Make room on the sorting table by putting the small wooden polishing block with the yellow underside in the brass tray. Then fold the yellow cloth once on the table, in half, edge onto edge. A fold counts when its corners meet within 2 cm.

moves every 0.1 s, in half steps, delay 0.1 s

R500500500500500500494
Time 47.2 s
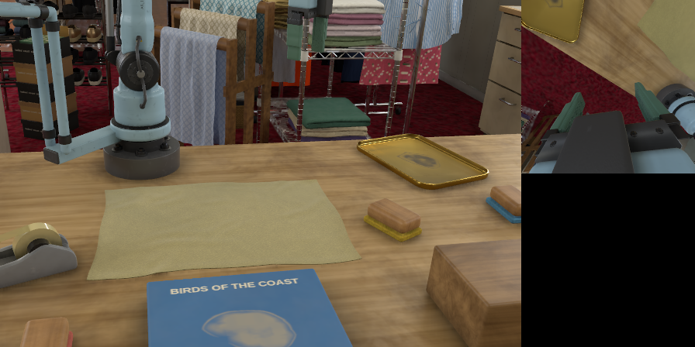C524 R529569556500600500444500417094

R505504489500502500500
R512512472498504499500
R524524444497508498500
R534536417496510495500
R545544395496514495500
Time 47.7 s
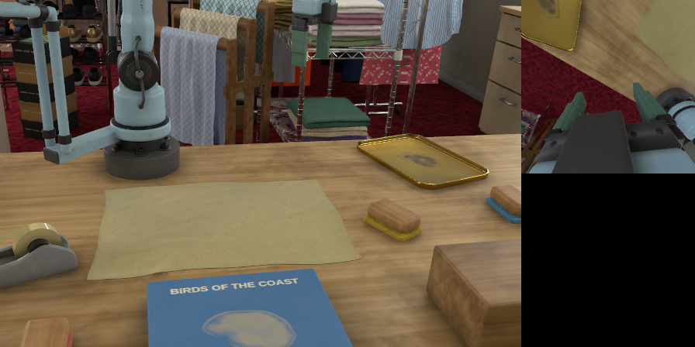C524 R532572548501600499441500419088

R548548383494514494500
R550550379493516496500
R550552377492516494500
R551552378493516493500
R552552376493516493500
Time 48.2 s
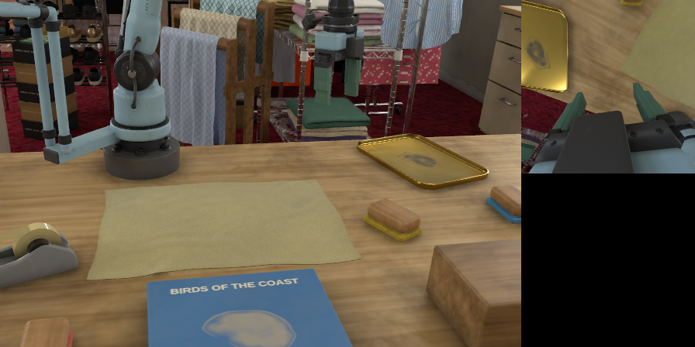C524 R544584520505600494431499427088

R551552378494516494500
R551552378494516494500
R550552379493516493500
R549554381492516494500
R545554390493512496500
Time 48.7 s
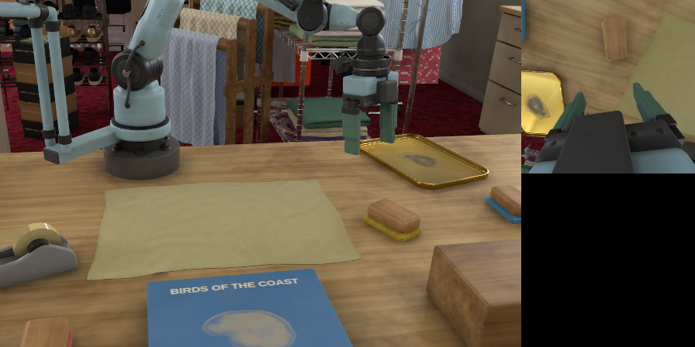C524 R556597490509599489422500437088

R540554406
R530548426
R523538448498502499500
R515524467
R508512484
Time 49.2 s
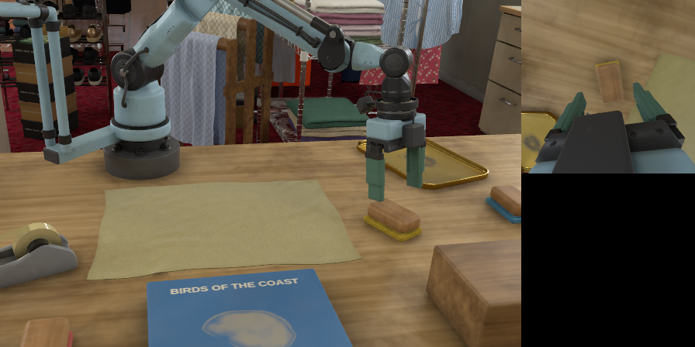C524 R564609470510599486419500441088

hold
hold
R500502500
R498514499
R498526499500498500500
R497536498
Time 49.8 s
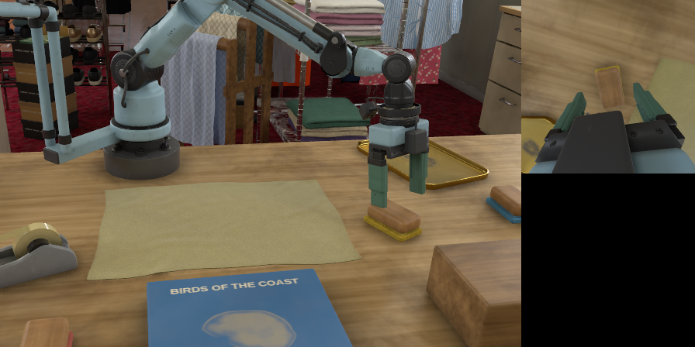C524 R565610469510598486419500441088

R496538499
R496536499
R496530499
R498518499
hold
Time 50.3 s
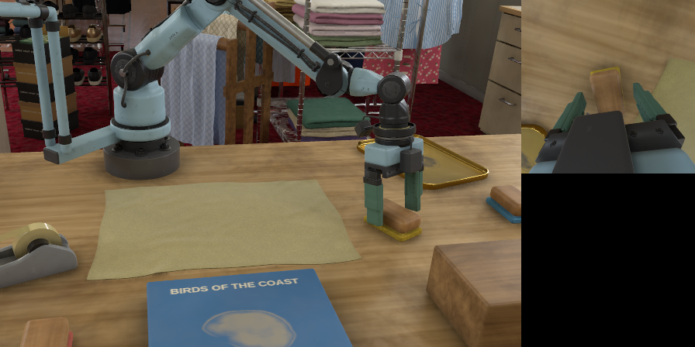C524 R564619469510598486420500441088

hold
R500500500
hold
R500500500500498500460
R500500500500498500460
R500500500500500500460
hold
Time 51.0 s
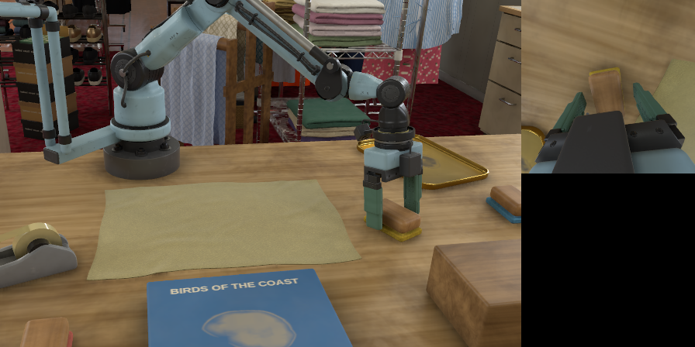C524 R564620469510598486420500440088

hold
R500500500500500500460
R500500500500500500460
R500500500500500500490
R500500500500500500490
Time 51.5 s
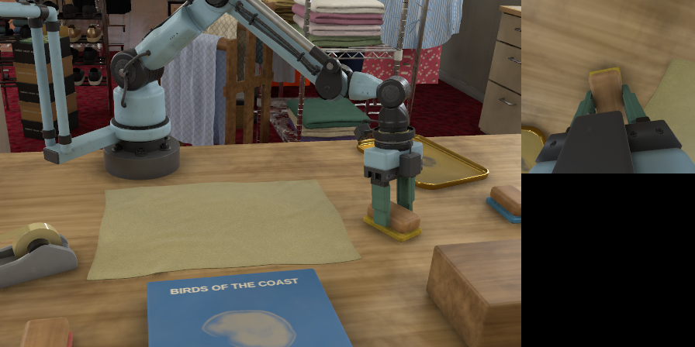C524 R564620469510598486420500440049

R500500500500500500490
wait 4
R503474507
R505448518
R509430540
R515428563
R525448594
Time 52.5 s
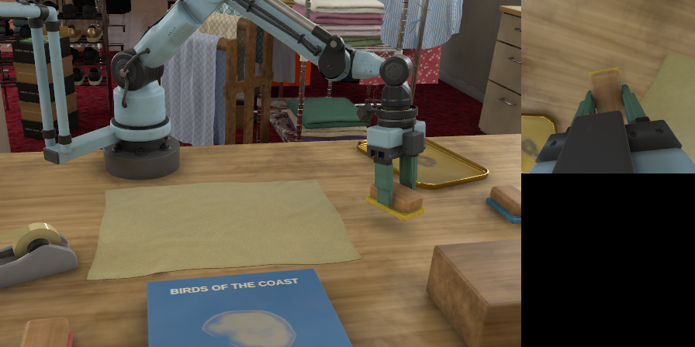C524 R565610474510598486420500440049

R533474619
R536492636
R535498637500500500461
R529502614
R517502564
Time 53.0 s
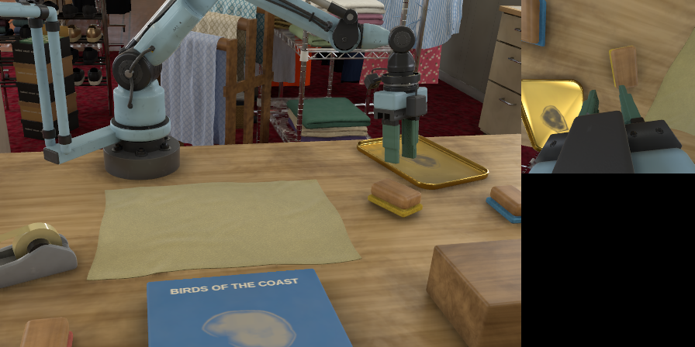C524 R572605500510598485420499440039

hold
hold
R496506478500502500540
R489512452500502500540
R486516425500504500540
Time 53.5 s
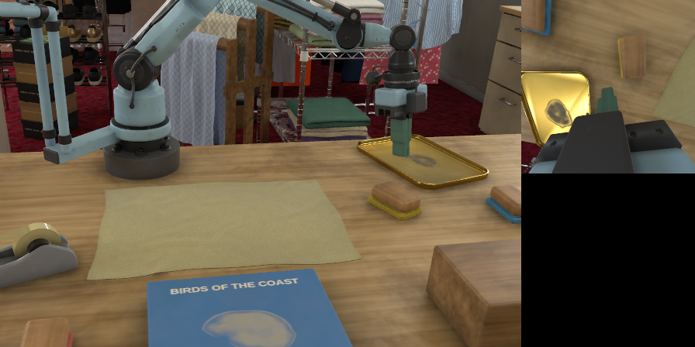C524 R574605507510598485419499441000

R482518413500504500540
R484518424500504500540
R488514443500502500540
R494508469500502500540
R497502486500500500540
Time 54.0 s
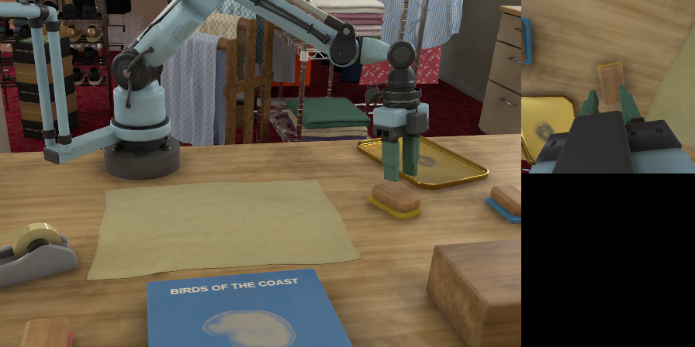C524 R570609489510598485418500443040

R499500497500500500540
R500500500500500500537
hold
hold
hold
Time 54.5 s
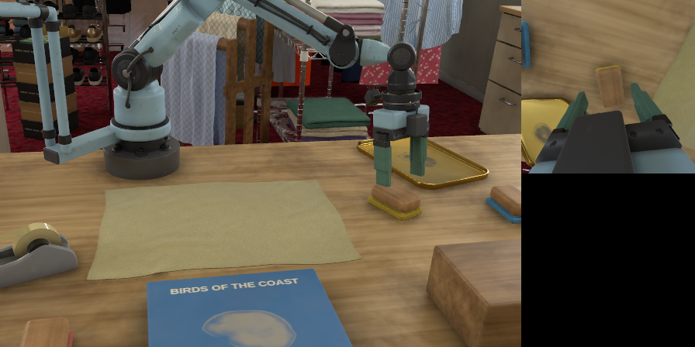C524 R570609488510598485418500443087

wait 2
R498514499
R496528499
R494536498500502500500
R496538499
R497536498
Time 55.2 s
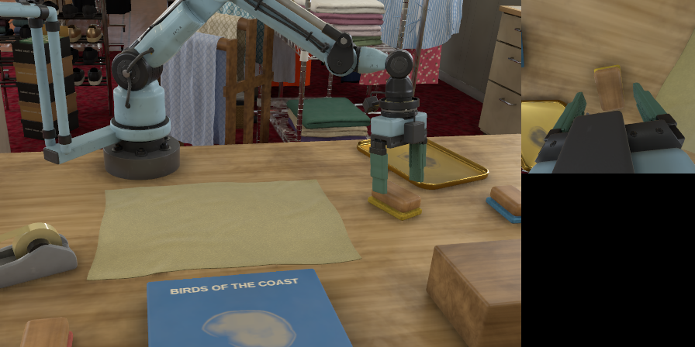C524 R569614488510598485418500443088

R496530499
R496518499
hold
R500502500
hold
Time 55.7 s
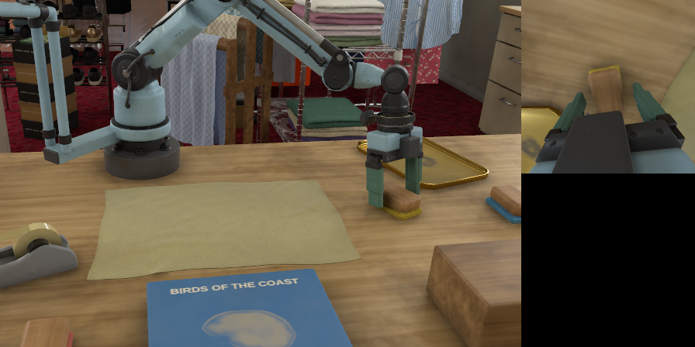C524 R569620488510598485417500444088

hold
R500500500500500500460
R500500500500500500460
R500500500500500500460
hold
R500500500500500500460
R500500500500500500460
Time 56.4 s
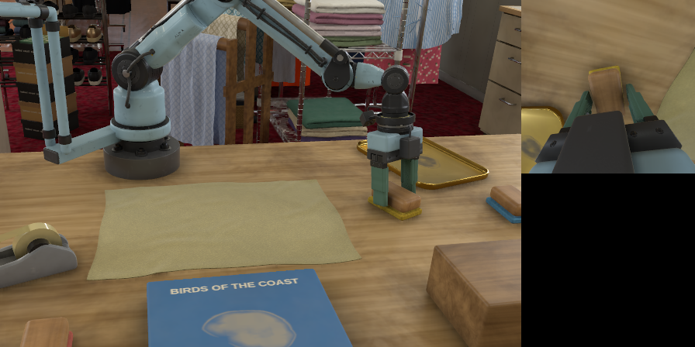C524 R569620488510598485417500444057

R500500500500500500460
R500500500500500500490
R500500500500500500490
R500500500500500500490
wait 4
R502476504
R504450512
R509430533
R515428556
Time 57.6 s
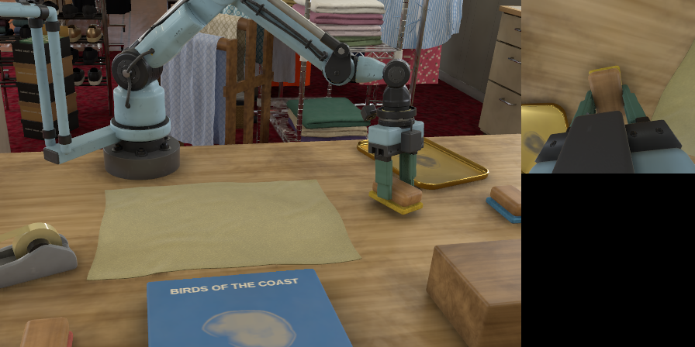C524 R569616489510598485417500444049

R523446588
R529472611
R532490628
R535498630
R535502630
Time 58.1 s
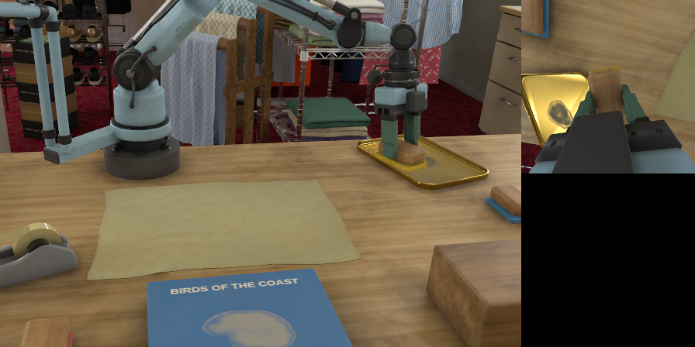C524 R574605508509598485417499444049

R535504630
R533506626
R530512617503498499500
R524526593
R517542567
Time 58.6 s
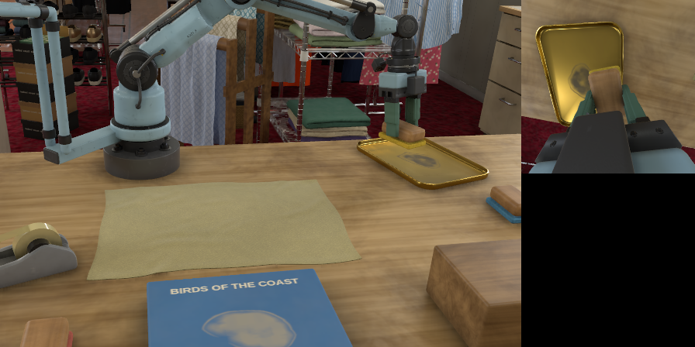C524 R582605539509598485417499444049

R511552541
R506552523
R502542511
R499530504
R500516500
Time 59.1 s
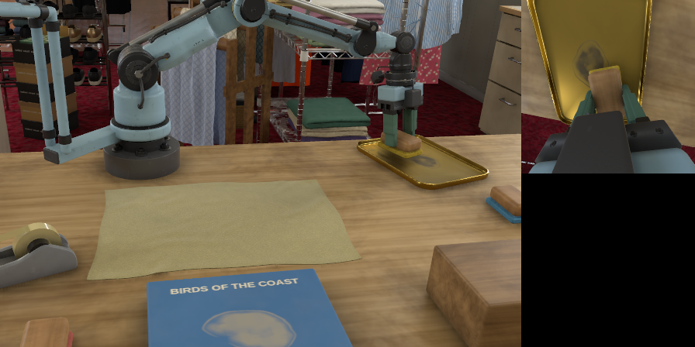C524 R586617552510599486418500443049

hold
hold
R500500500500500500500
hold
R500500500500500500521
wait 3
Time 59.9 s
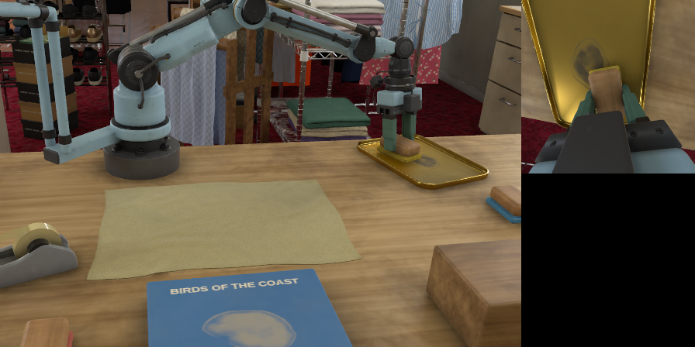C524 R585619552510599486418500443049

hold
hold
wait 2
R493476496
R483450489
R465430476
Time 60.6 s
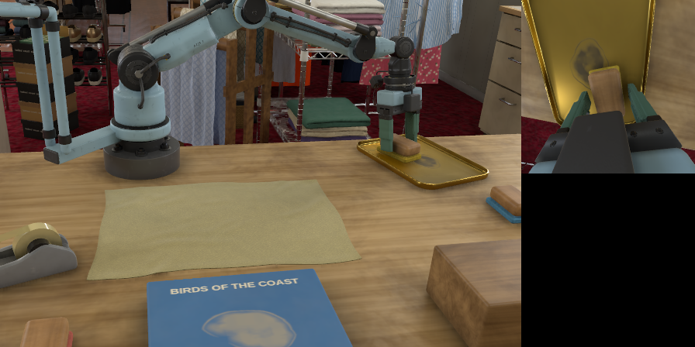C524 R585618552510599486418500443070

R446428466500502500500
R418444449502506501500
R397466438503510502500
R384486429505514503500
R379496425505514503500
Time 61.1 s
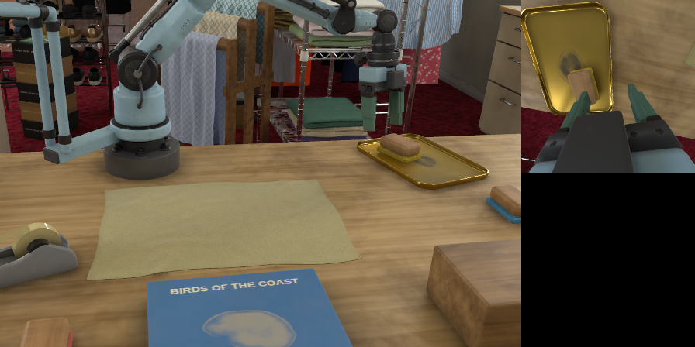C524 R570603543509599487416501446070

R377500424503512502500
R379500425503512502500
R379500425505512503500
R379502425504512505500
R379502425504512505500
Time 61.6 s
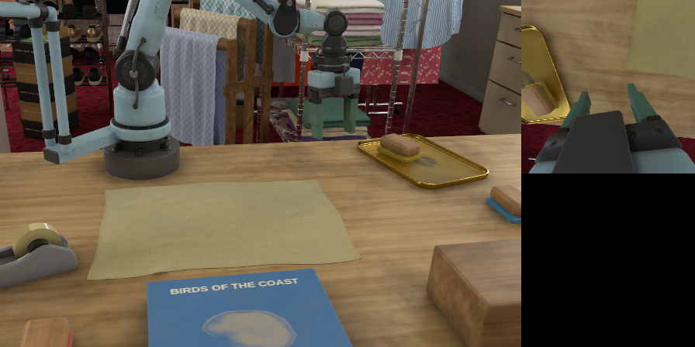C524 R543603526507599490411502455070

R381500426502512504500
R382500425503512502500
R382500425503512502500
R382500425505512503500
R379500425504512505500
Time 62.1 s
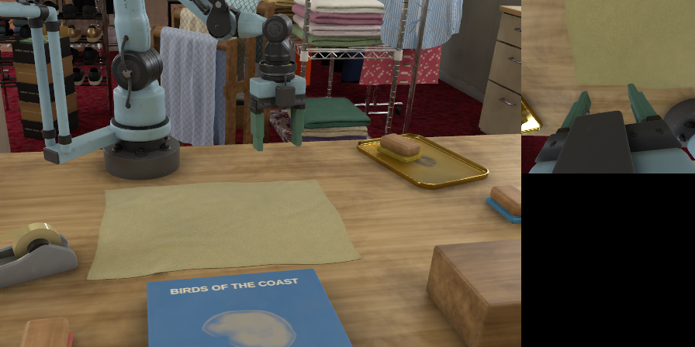C524 R511603506504600494406502465070

R379500425502512504500
R380500424502512504500
R380498424502512504500
R380498424502512504500
R380502424502512504500
